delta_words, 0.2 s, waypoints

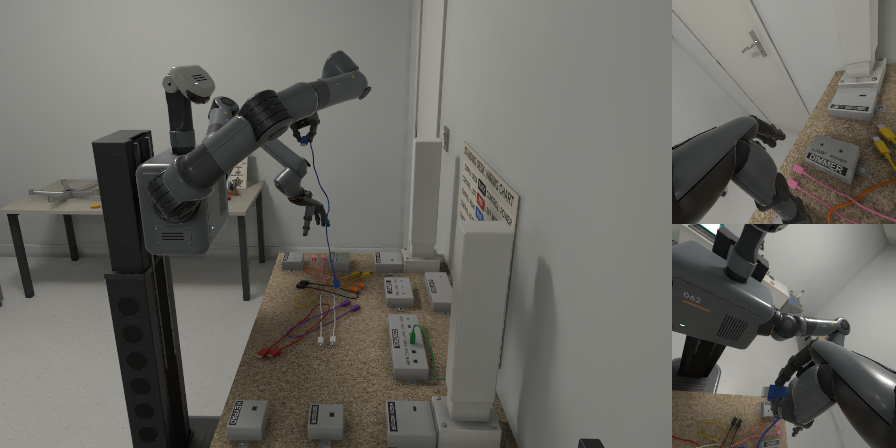R -90 275 1509, -1 100 6, -86 -4 51, 6, tips 17 30 123, 25 60 125, 6 45 63, -14 43 57. L -77 661 1814, 9 99 -6, -58 1 -81, 96, tips 17 13 122, 29 -106 123, 6 -107 125, -18 -107 121. Base. Camera 808, 0 34 94, 100 0 0

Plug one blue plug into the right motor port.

R left 8 down 1 near 4 ccw 3 close 6t504515495i499485494m500500500r500500500 L right 0 B500500500
